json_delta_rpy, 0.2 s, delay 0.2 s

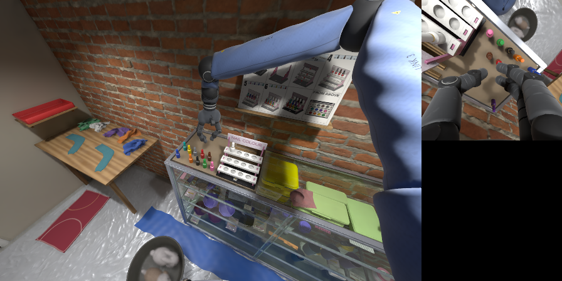R 744 10 1278, -2 4 -100, -16 99 4, 16, tips 0 -20 177, 15 18 178, -15 19 179. Base. Head 0 40. Camera 145 -4 1769, 76 0 -65, 0 -100 0

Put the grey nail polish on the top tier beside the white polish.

{"arm": {"position": {"x": 9.2, "y": 28.5, "z": -27.0}, "rotation": {"roll": -0.1, "pitch": 0.1, "yaw": 6.6}, "grip": 0.10}}
